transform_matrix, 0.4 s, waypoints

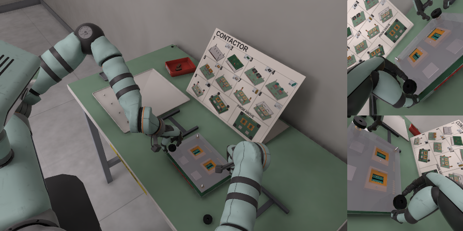R 623 -150 922, 0 -1 -100, 51 86 -1, 23, tips 13 15 105, 13 64 105, 5 37 62. L 502 14 921, -1 -1 -100, -100 -6 1, 22, tips 12 -15 105, 12 -63 105, 5 -37 62. Base. Camera 211 -488 1647, 36 61 -70, 86 -51 0
right matrix: -0.862 0.507 -0.001 0.623 0.507 0.862 -0.010 -0.150 -0.004 -0.010 -1.000 0.922; gripper: 0.023; thumb: 0.013 0.015 0.105; index: 0.013 0.064 0.105; middle: 0.005 0.037 0.062
left matrix: 0.062 -0.998 -0.009 0.502 -0.998 -0.062 -0.014 0.014 0.013 0.009 -1.000 0.921; gripper: 0.022; thumb: 0.012 -0.015 0.105; index: 0.012 -0.063 0.105; middle: 0.005 -0.037 0.062
base: 0.000 0.000 0.000

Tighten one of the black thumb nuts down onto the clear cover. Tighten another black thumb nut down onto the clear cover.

right matrix: -0.996 -0.090 0.001 0.623 -0.090 0.996 0.002 -0.150 -0.001 0.002 -1.000 0.921; thumb: 0.013 0.015 0.104
left matrix: 0.635 -0.772 -0.007 0.502 -0.772 -0.635 0.003 0.014 -0.006 0.003 -1.000 0.920; middle: 0.005 -0.037 0.061
